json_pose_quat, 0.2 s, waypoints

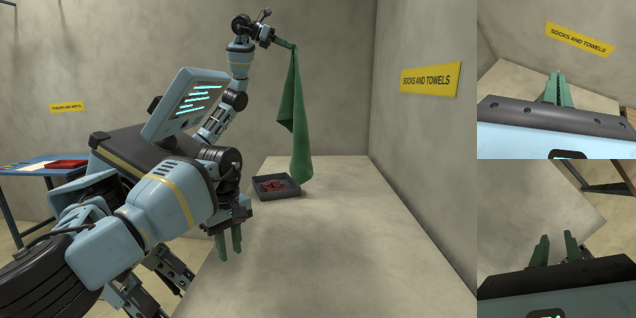R 418 -246 981, 0 0 -100, -61 -79 0, 28. L 516 382 1476, 87 15 -47, 18 -98 0, 3. Base. Camera 595 -671 1326, -29 92 -28, 96 28 -9
{"right": {"position": [0.418, -0.246, 0.981], "rotation": [0.001, 0.947, -0.320, -0.001], "gripper": 0.028}, "left": {"position": [0.516, 0.382, 1.476], "rotation": [0.044, -0.854, -0.076, -0.513], "gripper": 0.003}, "base": [0.000, 0.000, 0.000]}

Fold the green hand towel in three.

{"right": {"position": [0.421, -0.248, 0.981], "rotation": [-0.007, 0.955, -0.297, 0.010], "gripper": 0.050}, "left": {"position": [0.516, 0.371, 1.475], "rotation": [0.010, -0.853, -0.119, -0.507], "gripper": 0.000}}
